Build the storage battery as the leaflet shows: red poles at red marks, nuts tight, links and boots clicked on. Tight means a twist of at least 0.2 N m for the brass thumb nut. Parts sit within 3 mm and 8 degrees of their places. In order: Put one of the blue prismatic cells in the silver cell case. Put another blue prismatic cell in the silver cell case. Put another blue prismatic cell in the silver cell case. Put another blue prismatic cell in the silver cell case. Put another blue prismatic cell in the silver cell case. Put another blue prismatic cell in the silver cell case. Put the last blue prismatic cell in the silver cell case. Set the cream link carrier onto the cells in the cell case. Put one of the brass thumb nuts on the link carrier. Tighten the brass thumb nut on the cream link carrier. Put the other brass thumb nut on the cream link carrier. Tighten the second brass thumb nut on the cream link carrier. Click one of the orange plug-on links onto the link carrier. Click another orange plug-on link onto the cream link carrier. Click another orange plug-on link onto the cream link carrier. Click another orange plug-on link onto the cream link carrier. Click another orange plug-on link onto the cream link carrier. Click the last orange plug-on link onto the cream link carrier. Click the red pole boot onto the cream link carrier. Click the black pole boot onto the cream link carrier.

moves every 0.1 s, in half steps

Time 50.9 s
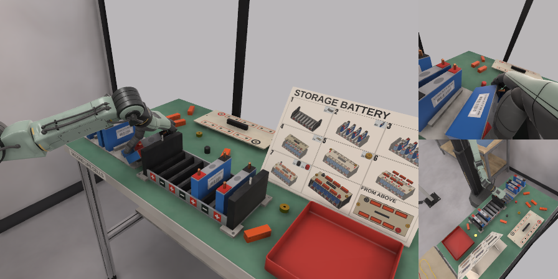C530 R450624462474593525563497577115t519470638i527640640m505640641r484635641e369587393

Rt502532510i499477507m500489501
R498502499498502499500t503531509i499473509m500485504r500499500
R499498497497502497500t503531508m500484504r500496502
R499492497493502490500i499472509
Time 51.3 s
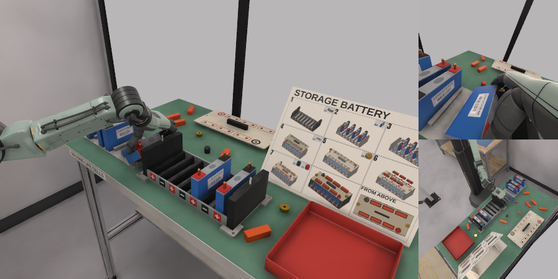C530 R450624462475594524563497577115t519477641i528640641m505639642r484633641e368587393

R497488501487502485500t502529507
R496484505484500482500
R493482506481500480500
R490482508478500477500
